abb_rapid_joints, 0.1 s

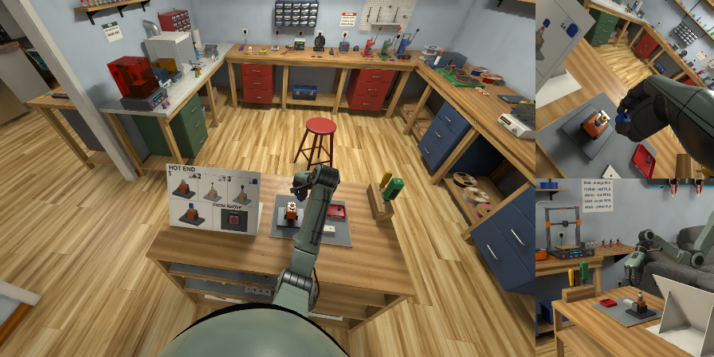R joints 31 28 95 18 -89 -26, 659 -253 175, 0 0 -100, 100 0 0, 15, tips 20 39 148, 32 73 150, 8 74 149, -14 51 68. Torso joints 723. Base. Camera 110 -14 865, 69 -12 -71, -17 -98 0
MoveAbsJ [30.9,27.5,94.9,18.0,-89.3,-25.6], vmax, fine, tool0;
g_MoveTo 15.3;
Set_thumb [20.0,39.1,148.1];
Set_index [31.6,73.3,149.5];
Set_middle [8.3,73.8,149.4];
Set_ring [-13.6,51.4,67.7];
Set_torso [722.5];
Set_base [0.0,0.0,0.0];

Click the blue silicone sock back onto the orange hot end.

MoveAbsJ [29.0,25.6,97.1,17.1,-89.5,-23.9], vmax, fine, tool0;
g_MoveTo 0.5;
Set_thumb [22.1,64.3,139.0];
Set_index [28.7,60.1,144.7];
Set_middle [7.2,62.2,144.1];
Set_ring [-13.5,51.0,68.0];
Set_base [0.1,0.0,0.0];
